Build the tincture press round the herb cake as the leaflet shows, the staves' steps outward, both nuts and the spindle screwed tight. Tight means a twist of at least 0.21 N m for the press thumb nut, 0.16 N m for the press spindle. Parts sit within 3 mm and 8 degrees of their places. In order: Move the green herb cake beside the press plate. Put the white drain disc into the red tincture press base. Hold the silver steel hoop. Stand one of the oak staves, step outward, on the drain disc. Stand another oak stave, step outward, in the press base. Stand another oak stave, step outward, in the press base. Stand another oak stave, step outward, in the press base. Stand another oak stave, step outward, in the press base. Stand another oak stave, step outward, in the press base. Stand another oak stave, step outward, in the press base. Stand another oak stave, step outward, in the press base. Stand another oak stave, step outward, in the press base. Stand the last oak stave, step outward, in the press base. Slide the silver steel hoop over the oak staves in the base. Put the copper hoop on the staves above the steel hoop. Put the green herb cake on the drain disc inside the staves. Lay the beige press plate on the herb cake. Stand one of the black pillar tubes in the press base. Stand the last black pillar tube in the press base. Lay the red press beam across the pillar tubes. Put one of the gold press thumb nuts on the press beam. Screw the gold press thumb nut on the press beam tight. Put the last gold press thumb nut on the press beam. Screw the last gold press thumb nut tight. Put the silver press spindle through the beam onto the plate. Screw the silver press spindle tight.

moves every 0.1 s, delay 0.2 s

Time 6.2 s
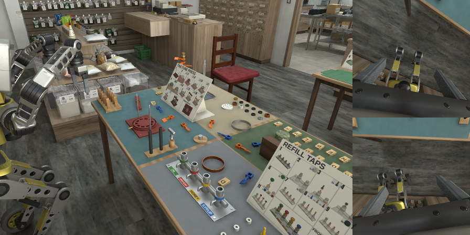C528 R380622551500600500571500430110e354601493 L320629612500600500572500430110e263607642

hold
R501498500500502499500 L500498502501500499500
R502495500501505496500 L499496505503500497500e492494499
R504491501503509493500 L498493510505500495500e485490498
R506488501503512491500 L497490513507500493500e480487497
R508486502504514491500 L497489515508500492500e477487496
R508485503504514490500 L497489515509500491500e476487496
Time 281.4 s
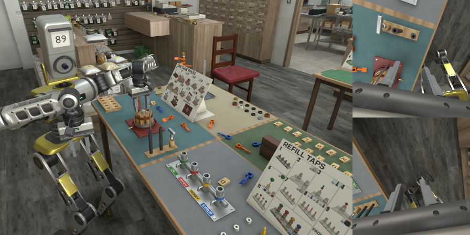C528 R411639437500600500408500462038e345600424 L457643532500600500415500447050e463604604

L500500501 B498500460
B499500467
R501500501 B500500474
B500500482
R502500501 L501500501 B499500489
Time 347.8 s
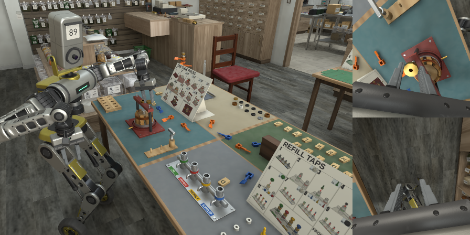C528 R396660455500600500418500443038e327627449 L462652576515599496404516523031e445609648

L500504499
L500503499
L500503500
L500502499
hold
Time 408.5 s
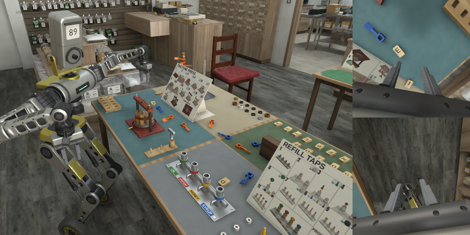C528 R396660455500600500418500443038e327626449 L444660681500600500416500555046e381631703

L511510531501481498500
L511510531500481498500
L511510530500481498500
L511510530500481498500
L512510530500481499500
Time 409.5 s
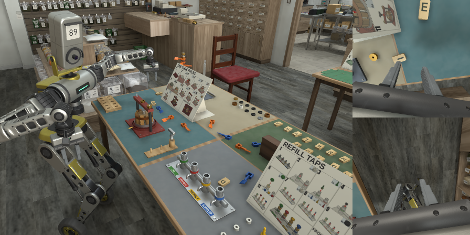C528 R396660455500600500418500443038e327627449 L455671713505600501401505486046e382629703

L520512520501484497500
L527514513501487497500
L531515509502488497500
L531516508502488497500
L531515508502488497500
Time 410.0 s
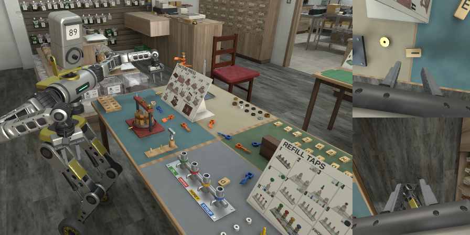C528 R396660455500600500418500443038e327627449 L466677724508600504410509458046e391628702

L531515508502488497500
L531515508502488497500
L529515507502488497500
L523514505502492498500
L516514502
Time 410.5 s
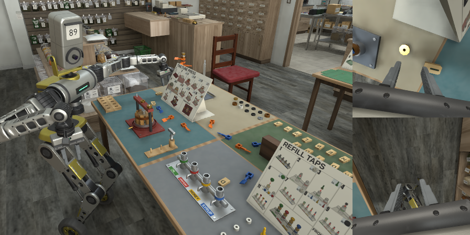C528 R396660455500600500418500443038e327627449 L482686728512599509422515439046e407629696

L512513500
L510512498
L508510498
L505506499
L502503500
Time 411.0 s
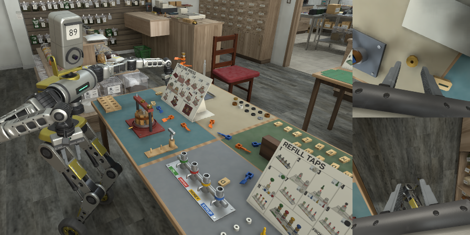C528 R396660455500600500418500443038e327627449 L490693729512599511425517435046e419632689

L501501500
hold
hold
L500502500500500500503
L499505501500500500497
L499509501
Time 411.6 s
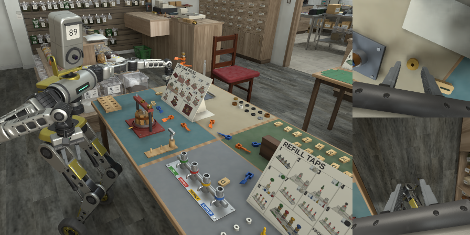C528 R396660455500600500418500443038e327627449 L491694729512599511425517436046e421633688

L499511501500500500496
L500510500
L500508500
L500507499
L500505500
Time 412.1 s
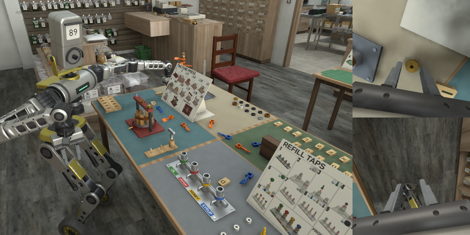C528 R396660455500600500418500443038e327627449 L490698729512599511425517435041e422634687

L499504500
L499503500500500500503
hold
L500500500500500500494
hold
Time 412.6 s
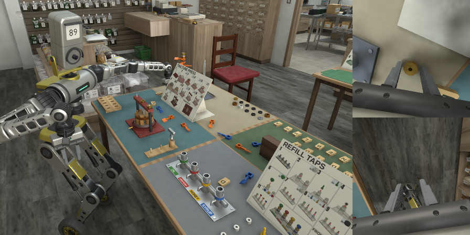C528 R396660455500600500418500443038e327627449 L490701729512599511425517436044e422635687

hold
hold
hold
L500500500500500500461
hold
hold
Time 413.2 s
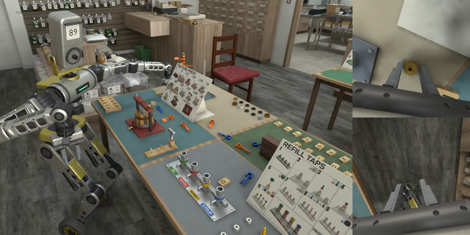C528 R396660455500600500418500443038e327627449 L490701729512599511425517436030e422635687

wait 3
L500498500
L500495500
L500492501
L498489501
L493484499
L488480498
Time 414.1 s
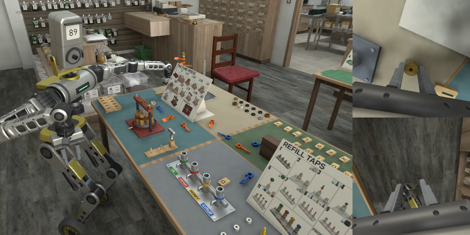C528 R396660455500600500418500443038e327627449 L490699729512599511425517436030e421635687

L484478499
L484478499
L487482499
L491488499
L495495499
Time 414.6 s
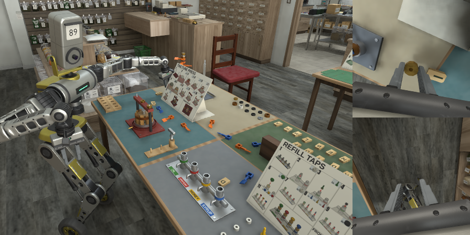C528 R396660455500600500418500443038e327627449 L483688728513599511425517436030e411630694

hold
hold
hold
L492495495499501500500
L483489488499503501500
L474482482499504501500
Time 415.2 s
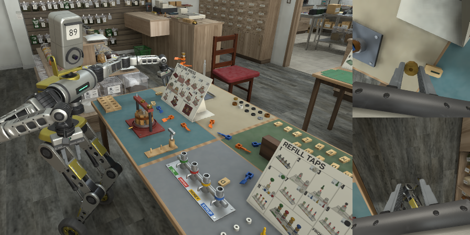C528 R396660455500600500418500443038e327627449 L481686728512599511425517436030e407629696

L469478478498505502500
L465476475498506502500e464501510
L465476472498507502500
L467476471498507502500
Re500498500 L469476470498507502500e475502503
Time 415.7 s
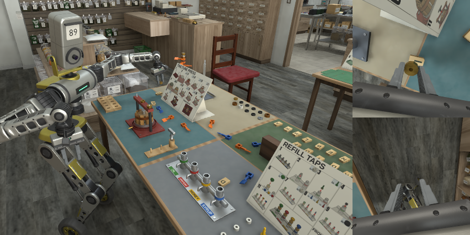C528 R396660455500600500418500443038e327627449 L468677718511599508420514441030e391628702

L477478464499508502500
L485479458500509501500
L490480454500510501500
L491481453499510501500
Re500499500 L491482452499511501500e509502499
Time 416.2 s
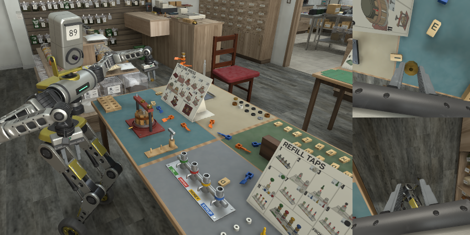C528 R396660455500600500418500443038e327627449 L454665700510599506413512453029e379629703

L491483452499511500500
L490482452499510500500
L489481452499510501500
L490481452500511501500
L491481453500511500500
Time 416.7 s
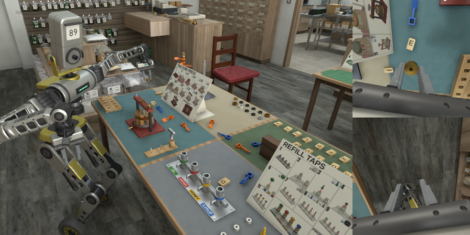C528 R396660455500600500418500443038e327627449 L449655676511599504405512470029e383629703

L491482453499511500500
L489485454499510501500
L490491457500510501500
L493496460500511500500
L495499462499511500500
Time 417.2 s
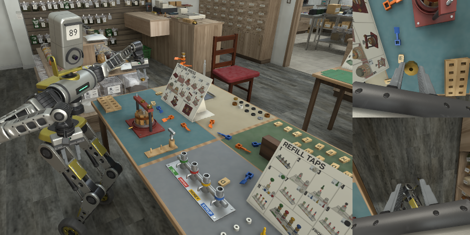C528 R396660455500600500418500443038e327627449 L444646651511599502401511488029e398626700

L495500462499511500500e527491485
L495500461499511501500
L494499461500511500500
L494501463500510500500
L495504467499509500500e522491482
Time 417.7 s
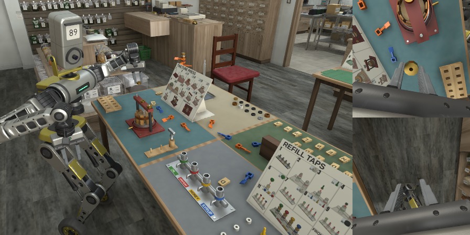C528 R396660455500600499418500443038e327627449 L441645631511599499401511508029e414622692

L497509477499508500500
L499513486500505500500e506497495
L501513494
L501509498500501500500
L500505500
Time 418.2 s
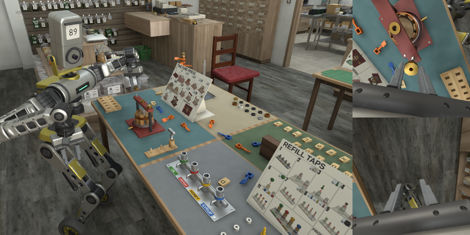C528 R396660455500600500418500443038e327626449 L439648616511599498403511523029e424619684

L500503500
L500502500
hold
hold
hold
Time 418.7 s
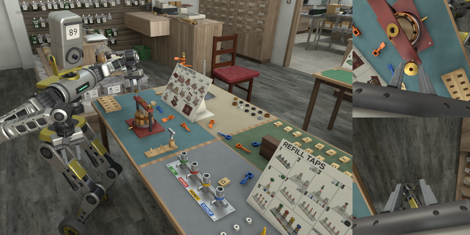C528 R396660455500600500418500443038e327626449 L439652615511599498403511524029e424620684

L500500500500500501500
hold
L499501499500500502500
L499502500501500503500
L500503500501500503500
L500504501500500502500
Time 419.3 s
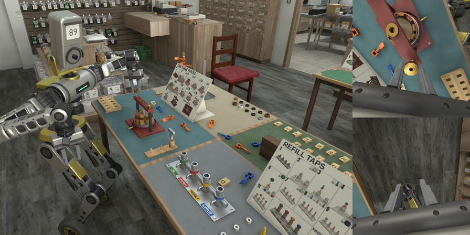C528 R396660455500600500418500443038e327626449 L439652615509600498403509524029e424620684

L500504501
L500503501
L500503500
L500503500
L500503500
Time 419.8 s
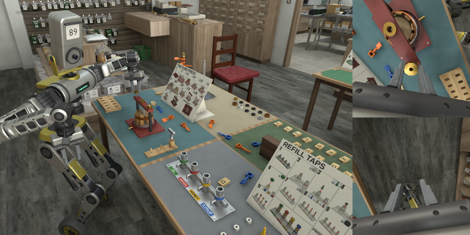C528 R396660455500600500418500443038e327626449 L439654616506600498403506524029e424621684

hold
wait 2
L500500500
L501501500
L501502500
L500503500
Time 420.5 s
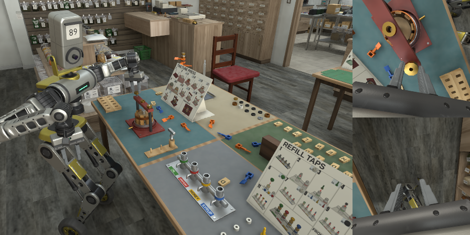C528 R396660455500600500418500443038e327626449 L439655616506600498403506524029e424621685

L500504500
L501504500
L501504500
L501503500
L501503500
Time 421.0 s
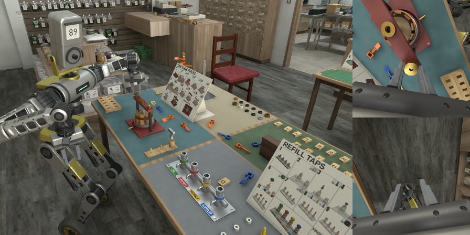C528 R396660455500600500418500443038e327626449 L439657615506600498403506524029e424622685

hold
hold
L501501500500500500515
L501500500500500500512
hold
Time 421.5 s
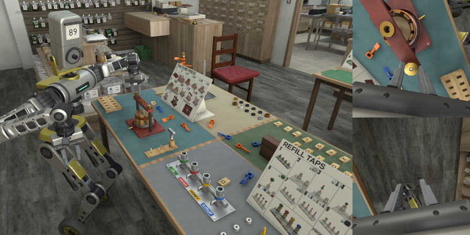C528 R395660455500600500418500443038e327626449 L439657615505600498403506524031e424622685

L500499500500500499500
L500500500
hold
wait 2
L500501500501500502500
L500502500501500503500
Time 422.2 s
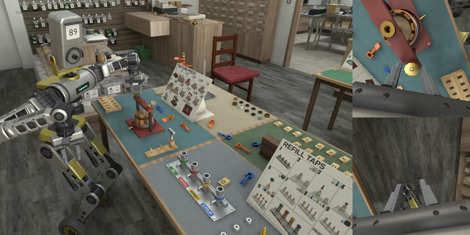C528 R396660455500600500418500443038e327626449 L439658615506600498403506524041e424622685

L500502500501500504500
L499502500501500504500
hold
hold
hold
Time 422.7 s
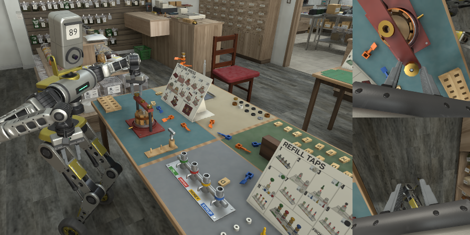C528 R396660455500600500418500443038e327626449 L439658615500600500403500524041e425622684

L500500500500500500495
hold
hold
L501500500500500500495
hold
L500500500500500500495
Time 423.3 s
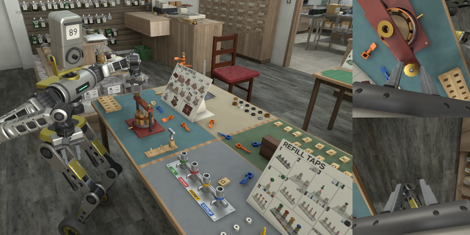C528 R396660455500600500418500443038e327626449 L439658615500600500403500524031e425622684

hold
L501500500500500500495
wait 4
L501500500500512500500
L501501500500525500500
L501501500500539500500
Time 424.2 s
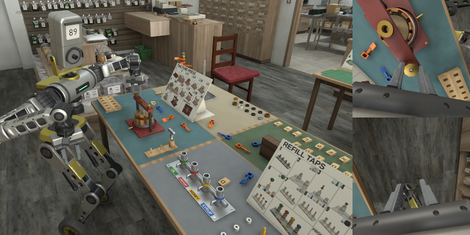C528 R396660455500600500418500443038e327626449 L439658615500600500403500524029e426622684

L501501500500548500500
L501501500500553500500e500500500
L500501500500554500500
L501501500500554500500
L501501499500554500500
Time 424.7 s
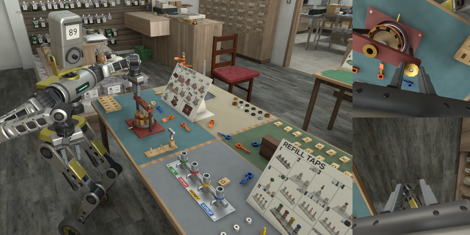C528 R396660455500600500418500443038e327626449 L439658615500600500442499581029e426623683

L501501499500554500500
L501501500500554500500
L501501500500554500500
L501501500500554500500e500500499
L501501500500554500500
